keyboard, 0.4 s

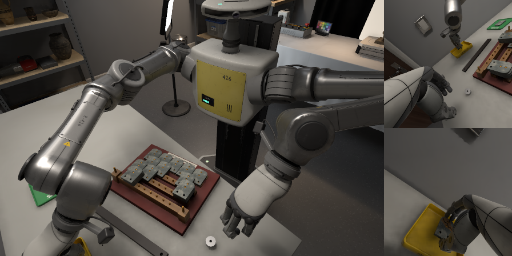R -298 534 158, -7 100 -4, -78 -7 -62, 52, tips 13 18 134, 26 86 136, 7 86 135, -11 45 62. L 92 462 239, 0 100 0, 79 0 61, 35, tips 14 -25 134, 25 -76 135, 7 -77 135, -11 -43 71. Base. Camera 589, -2 64 77, 100 4 0

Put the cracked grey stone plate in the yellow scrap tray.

R> s1 x15
